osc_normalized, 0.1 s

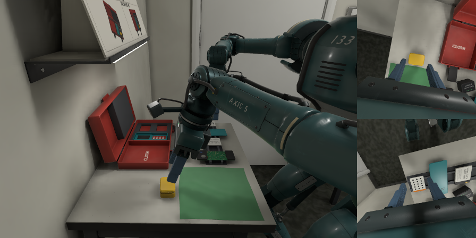R 366 -159 57, 0 0 -100, 0 100 0, 55. L 503 184 69, 34 0 -94, 0 -100 0, 54. Base. Camera 479 592 378, 2 -91 -42, -100 -2 -1

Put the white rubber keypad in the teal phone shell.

[0.033, -0.003, -0.026, 0.000, 0.000, 0.000, 0.01, 0.000, 0.000, 0.000, 0.000, 0.000, 0.000, 0.01, 0.000, 0.000, 0.000]
